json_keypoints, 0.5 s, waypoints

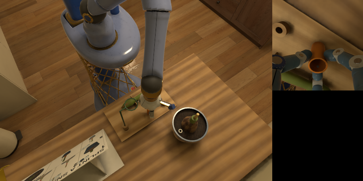R 480 -13 61, 0 0 -100, 0 -100 0, 23, tips 0 -19 146, 17 10 146, -17 10 147. Base. Camera 700 -198 843, -38 21 -90, 58 82 -5
{"arm": {"points": [479.9, -13.2, 180.9, 479.6, 8.5, 61.0, 479.7, -34.7, 60.9], "thumb": [0.0, -18.9, 146.3], "index": [17.0, 10.2, 146.0], "middle": [-17.5, 9.9, 146.7]}, "base": [0.0, 0.0, 0.000]}

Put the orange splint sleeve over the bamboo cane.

{"arm": {"points": [480.0, -13.0, 195.8, 479.7, 1.5, 75.8, 479.8, -27.2, 75.7], "thumb": [0.0, -2.7, 138.9], "index": [-2.1, -1.6, 134.9], "middle": [3.3, -1.6, 134.9]}, "base": [0.2, 0.6, 0.000]}
